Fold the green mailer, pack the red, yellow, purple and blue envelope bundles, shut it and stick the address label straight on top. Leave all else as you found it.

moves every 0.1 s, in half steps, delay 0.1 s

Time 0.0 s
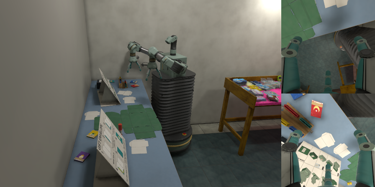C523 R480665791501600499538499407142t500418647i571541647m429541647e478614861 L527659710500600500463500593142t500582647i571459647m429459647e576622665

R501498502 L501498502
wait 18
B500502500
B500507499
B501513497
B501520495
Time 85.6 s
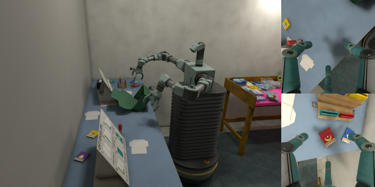C523 R487697818473591533537479590117t500433647i558533647m443533646e569635824 L521688619457590493532522592096t500556647i548472647m452472647e584637563

R502496512503502501500
hold
hold
R501496497 L473488526503492489500t500496500i497502500m503502500
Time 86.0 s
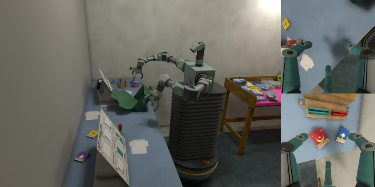C523 R487698824473590535540477589117t500433647i558533647m443533646e570636825 L521688619457590493532522592096t500556647i548472647m452472647e584637563

L446476555507484476500t500491500i492504500m508504500
L422468579509476466500t500498500i497502500m504502500
L419466585509474463500t500491499i488507499m512507499
L417466586510474465500t500495500i495503500m505503500
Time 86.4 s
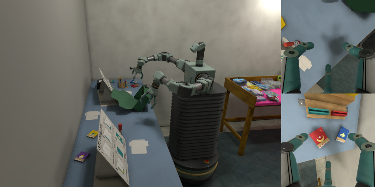C523 R487698824473590535540477589117t500433647i558533647m443533646e569636824 L514685626467594493527516595084t500550647i544475647m457475647e573634572

L419466585510474465500t500489493i490506491m510506491
L432472592509474463500t500491492i496502494m504502494
L455482602508474461500t500495494i496502494m503502494
L492498618507472458500t500497498i499500500m501500500
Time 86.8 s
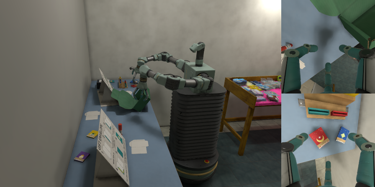C523 R486698824473590535540477589117t500433647i558533647m443533646e570636824 L500680641490599496514506599061t500539641i533481641m467481641e556628594

L521510623505474459500t500495500i494504499m506504499
L529512591503480469500t500499499i499501498m501501498
L521506548t500499501i496502498m504502498
Lt500503500i502499498m498499498
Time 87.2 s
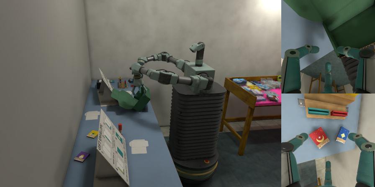C523 R486698825473590535540477589117t500433647i558533647m443533646e570636824 L500681662515599499500501600052t500534639i530483639m470483639e547627616

Lt500500499i500500499m501500500
Lt500501498i502499500m498499500
Lt500500499
hold
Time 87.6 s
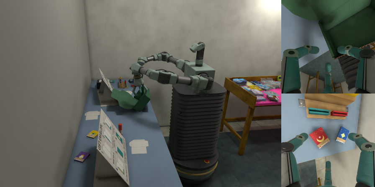C523 R487698824473590535540477589117t500433647i558533647m443533646e570636824 L501681663517598500498500600054t500536638i530483637m470483638e546628617

L501498497
hold
R504496498
hold
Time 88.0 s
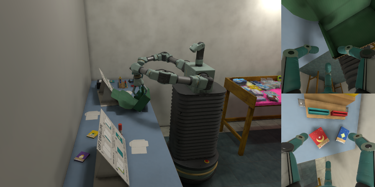C523 R486698824473590535540477589117t500433647i558533647m443533646e570636824 L501681663517599500498500600056t500536638i531482638m469482638e546628617

hold
L508528498
L514558497
L519584497e496570480
L518586495t500498498i498501496m502501496
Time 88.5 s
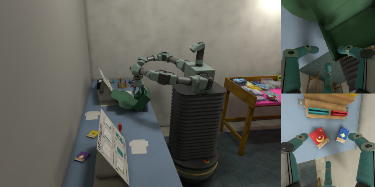C523 R487698824473590535540477589117t500433647i558533647m443533646e570636825 L502685663517599500498500600056t500536638i531482638m469482638e546630616

L516574496t500497498i499501499m502501499
L512556498t500494497i494503498m506503498
L509536500t500497497i496502497m504502497
L505520502t500494497i494503497m506504497
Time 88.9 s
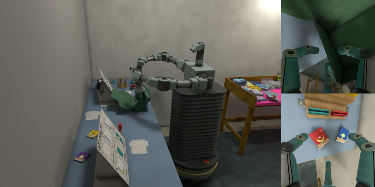C523 R486698824473590535540477589117t500433647i558533647m443533646e570636824 L504699663517598500498500600050t500533636i529484636m472484636e546641613

L505510502t500492498i493504498m507504498
Lt500492499i491505499m509505499
L503502501i495503500m505503500
Lt500495500i495503500m505503500
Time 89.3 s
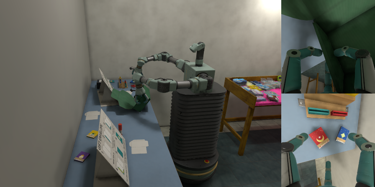C523 R487698824473590535540477589117t500433647i558533647m443533646e570636825 L505702663517599500498500600031t500524633i520488633m480488633e545643613

L503500501t500493500i495503500m505503500
Lt500490500
L503498501t500497500i495503500m505503500
Lt500501500i498501499m502501499
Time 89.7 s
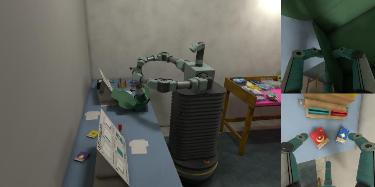C523 R487698824473590535540477589117t500433647i558533647m443533646e570636825 L505703663517599500498500600017t500516633i514492633m486492633e545643613

L502498499t500497496i492505494m508505494
Lt500491493i487508489m513508489
Lt500488491i485509487m515509487
Li490508491m510508491
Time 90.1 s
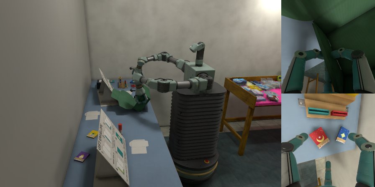C523 R487698824473590535540477589117t500433647i558533647m443533646e570636824 L504703664517599500498500600008t500515631i508494630m492494630e545643613

L503496501t500486492i487509489m511509491
Lm511510492
hold
hold
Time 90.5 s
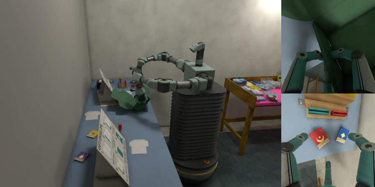C523 R487698824473590535540477589117t500433647i558533647m443533646e570636824 L504703664517599500498500600006t500514632i506493630m494493630e545643613

Lt500487491i489510489m509511491
hold
L505496497499500503500
L520500498500500516500
L537506496499500532500t500487490m508512491
L545512491500500546500
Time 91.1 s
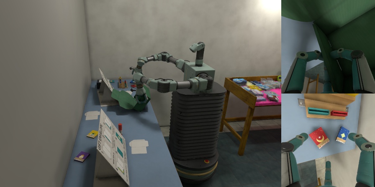C523 R486698824473590535540477589117t500433647i558533647m443533646e570636825 L506703664513599499498501600006t500515632i506493630m494493630e546643612

L542516484500498550500
L529522477500496550500m507512492
L519526472500494550500
L509530466499494548500
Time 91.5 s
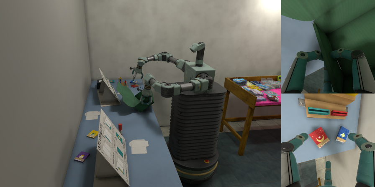C523 R487698824473590535540477589117t500433647i558533647m443533646e570636824 L511705662483599499497501600006t500515632i505493630m493494630e551647599

L503534460499492548500
L494538455497492549500m506513492
L489538454496490548500m512509489e523524467
L482532459497492540500e514494479
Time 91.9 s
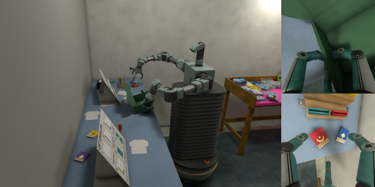C523 R487698824473590535540477589117t500433647i558533647m443533646e569636824 L510711655456589496492501600006t500515632i505494630m493494630e556652590

L481524469498492533500m512510488e497448499
L480518472498494526500e483400527
L488512477500496516500e483402532
hold
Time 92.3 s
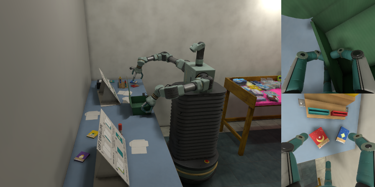C523 R487698824473590535540477589117t500433647i558533647m443533646e570636824 L506716650439579492488501599006t500515632i505493630m494493630e557646589

L500500491501498502500
L502498495
hold
Lt500489492i491508491m510509490
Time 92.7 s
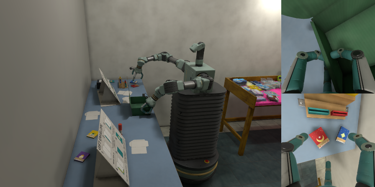C523 R487698824473590535540477589117t500433647i558533647m443533646e570636824 L506716648437578492487500599006t500515632i505493630m494493630e556638591

Lt500495497i496504496m505504496
Lt500501500i501500500m499500500
Lt500502500i502499500m498499500
Lt500503500i503498500m497498500
Lt500504500i503498500m497498500
Lt500511500i512494501m488494501
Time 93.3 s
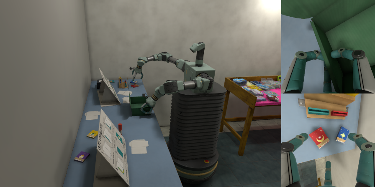C523 R487698824473590535540477589117t500433647i558533647m443533646e570636824 L506716648438578492487500599010t500517632i507492630m492492630e556638591

Lt500511501i515494502m486494501
Lt500507501m488496502
hold
L504496498i503499501
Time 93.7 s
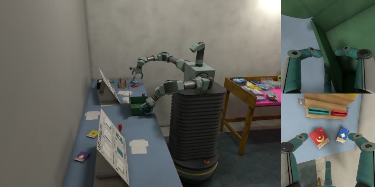C523 R487698824473590535540477589117t500433647i558533647m443533646e570636824 L505716648438578492487500599036t500528633i521487632m479487631e556638591

L508472498501500490500
L514440497502502478500t500499500
L520414498502502467500m499500500
L522406502505504463500
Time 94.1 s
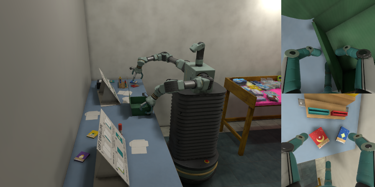C523 R486698824473590535540477589117t500433647i558533647m443533646e570636824 L506713648441581492487500599039t500528633i523486632m477486632e557634590

L518428504504502470500
L511458503
hold
hold
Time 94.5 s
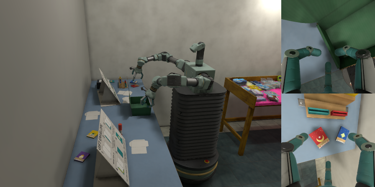C523 R487698824473590535540477589117t500433647i558533647m443533646e570636824 L510700648456590495489500599039t500528633i524486632m476486632e560624589

hold
R491532509 L512482464494516501500t500502500i503499500m498499500
R482568517500502500500 L523464428485530501500t500504500i504498500m497498500
R477594521500504500500 L533450398478542501500t500507505i511494510m490494510
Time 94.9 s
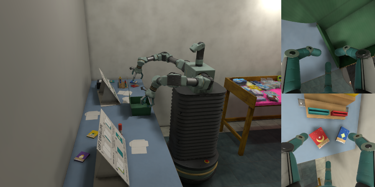C523 R486699825473590535540477589117t500433647i558533647m443533646e569637824 L510700648457590495491501600040t500528633i524485632m476486632e561623588

R480592518 L536446387476546497500t500505506i503499503m497498503
R486580512 L540448380475550496500t500506506i507496508m493496508
R495566507t500505500i497498500m504497500 L541454382474548494500t500515510i511494508m489493508e602470428
R499540503i496498500e485514490 L531468415482536496500t500521508i515491507m483490508e574480453
